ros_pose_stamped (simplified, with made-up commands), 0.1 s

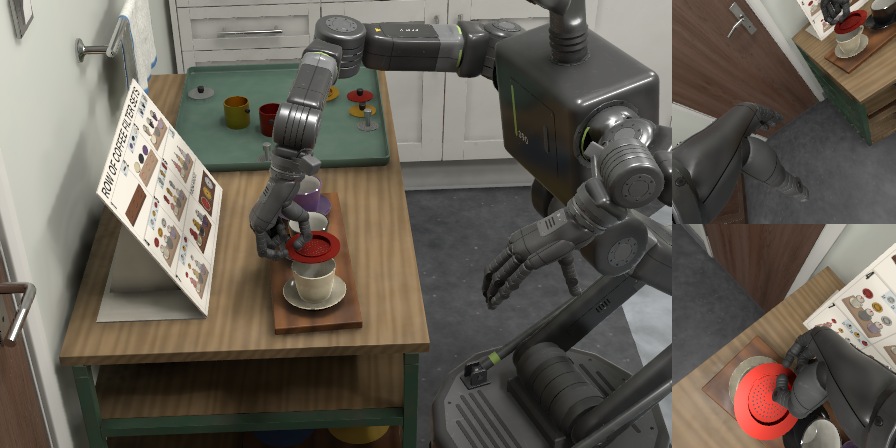R 584 34 113, -33 18 -93, 94 1 -33, 3, tips 17 33 107, 18 58 107, 6 44 68, -10 41 60, -22 40 54. L 353 419 243, 0 0 -100, -94 34 0, 96, tips 15 12 123, 21 -106 124, 4 -106 125, -13 -107 122, -28 -104 102. Base. Camera 980 1368 1099, -28 -78 -56, -94 35 -2
right_pose: {position: {x: 0.5841, y: 0.0342, z: 0.1131}, orientation: {x: -0.702, y: -0.686, z: 0.056, w: 0.181}}
right_gripper: {position: 0.0034}
right_thumb: {thumb_x: 0.0174, thumb_y: 0.0327, thumb_z: 0.1068}
right_index: {index_x: 0.0184, index_y: 0.0581, index_z: 0.1075}
right_middle: {middle_x: 0.0065, middle_y: 0.0441, middle_z: 0.0676}
right_ring: {ring_x: -0.0096, ring_y: 0.0415, ring_z: 0.0595}
right_little: {little_x: -0.0216, little_y: 0.0404, little_z: 0.0542}
left_pose: {position: {x: 0.3534, y: 0.4191, z: 0.2426}, orientation: {x: 0.574, y: -0.819, z: -0.001, w: 0.001}}
left_gripper: {position: 0.0960}
left_thumb: {thumb_x: 0.0150, thumb_y: 0.0120, thumb_z: 0.1231}
left_index: {index_x: 0.0211, index_y: -0.1057, index_z: 0.1242}
left_middle: {middle_x: 0.0040, middle_y: -0.1062, middle_z: 0.1253}
left_ring: {ring_x: -0.0125, ring_y: -0.1069, ring_z: 0.1215}
left_little: {little_x: -0.0281, little_y: -0.1044, little_z: 0.1022}
base: {forward: 0.0000, left: 0.0000, turn_left: 0.000}

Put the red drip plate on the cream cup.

right_pose: {position: {x: 0.5881, y: 0.0455, z: 0.0963}, orientation: {x: -0.702, y: -0.687, z: 0.050, w: 0.180}}
right_gripper: {position: 0.0008}
right_thumb: {thumb_x: 0.0172, thumb_y: 0.0344, thumb_z: 0.1050}
right_index: {index_x: 0.0189, index_y: 0.0548, index_z: 0.1059}
right_middle: {middle_x: 0.0065, middle_y: 0.0442, middle_z: 0.0678}
right_ring: {ring_x: -0.0097, ring_y: 0.0415, ring_z: 0.0590}
right_little: {little_x: -0.0214, little_y: 0.0404, little_z: 0.0538}
left_pose: {position: {x: 0.3536, y: 0.4194, z: 0.2424}, orientation: {x: 0.574, y: -0.819, z: -0.001, w: 0.001}}
base: {forward: 0.0001, left: 0.0000, turn_left: 0.000}
